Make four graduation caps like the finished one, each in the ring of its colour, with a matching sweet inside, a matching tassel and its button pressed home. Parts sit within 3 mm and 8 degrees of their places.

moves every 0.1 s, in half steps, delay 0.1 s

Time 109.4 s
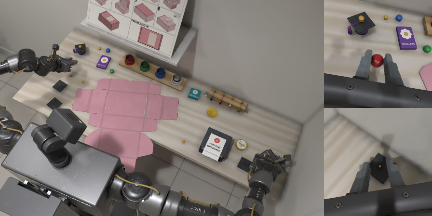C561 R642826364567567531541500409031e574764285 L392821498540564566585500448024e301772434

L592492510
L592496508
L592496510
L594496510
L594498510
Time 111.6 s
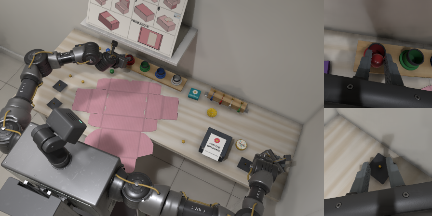C561 R642826364567567531541500409031e574764285 L459822507541564565585500447024e367773457

L504502509
L504502511
L504502511
L504502511
L504502511
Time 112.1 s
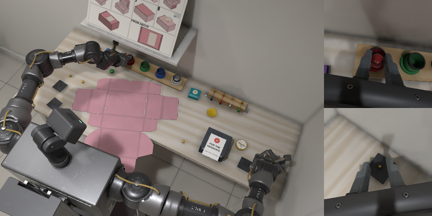C561 R642826364567567531541500409031e574764285 L460823510541564565585500447024e369773456

L504502509
L504504509
L505506507
L505508507
L505508507
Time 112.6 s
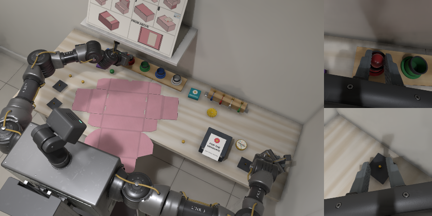C561 R642826364567567531541500409031e574764285 L462824512541564565585500447024e370774456

L503508505
L502506502
L500504500500498500500
hold
hold
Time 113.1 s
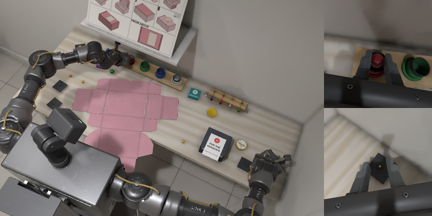C561 R642826364567567531541500409031e574764285 L462826513540564565585500447024e372775456

L500500500500500500514
L500500500500500500508
hold
hold
hold
